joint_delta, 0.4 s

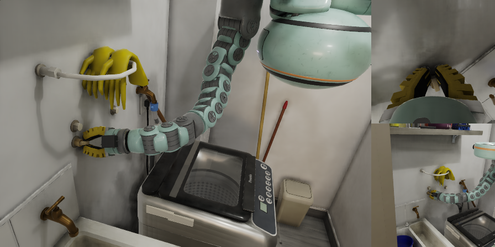R joints -50 11 -16 12 -106 -21 29, 578 388 1090, 97 12 -20, -23 48 -85, 9. Torso joints 790. Camera 188 894 1473, 20 -87 -46, -96 -26 8

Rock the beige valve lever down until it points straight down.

R452498539500515513729498
